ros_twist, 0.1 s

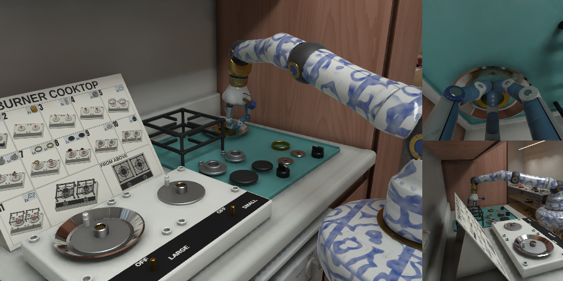R 705 -267 47, 17 -7 -98, 76 64 8, 3, tips 0 -10 147, 8 5 146, -8 5 146. Base. Camera -45 715 472, 61 -71 -36, -76 -65 -2

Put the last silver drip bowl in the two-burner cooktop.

twist: {linear: {x: -0.003, y: -0.003, z: -0.060}, angular: {x: 0.00, y: 0.00, z: 0.00}}
gripper: {position: 0.004}
thumb: {thumb_x: 0.000, thumb_y: 0.000, thumb_z: 0.000}
index: {index_x: 0.000, index_y: 0.000, index_z: 0.000}
middle: {middle_x: 0.000, middle_y: 0.000, middle_z: 0.000}
cmd_vel: {linear: {x: 0.000, y: 0.000}, angular: {z: 0.00}}
